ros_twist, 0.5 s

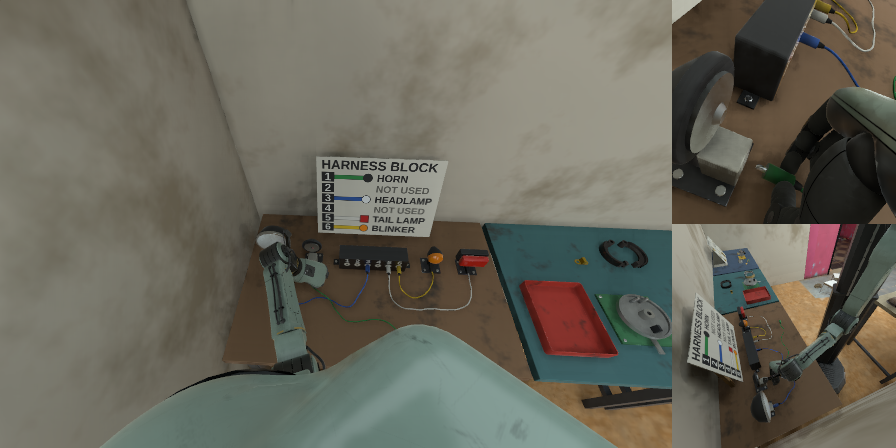R 452 -375 21, 31 -10 -95, -83 -52 -21, 1, tips 22 41 128, 25 68 130, 8 54 76, -13 52 67. Base. Head -51 52. Camera 77 -59 942, 39 -48 -79, -78 -63 0

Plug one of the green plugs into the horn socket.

twist: {linear: {x: 0.005, y: -0.010, z: 0.008}, angular: {x: 0.24, y: 0.16, z: 0.06}}
gripper: {position: 0.000}
thumb: {thumb_x: 0.000, thumb_y: 0.000, thumb_z: 0.000}
index: {index_x: 0.000, index_y: 0.000, index_z: 0.000}
middle: {middle_x: 0.000, middle_y: 0.000, middle_z: 0.000}
ring: {ring_x: 0.000, ring_y: 0.000, ring_z: 0.000}
cmd_vel: {linear: {x: 0.000, y: 0.000}, angular: {z: 0.000}}
head: {pan: 0.00, tilt: 0.00}
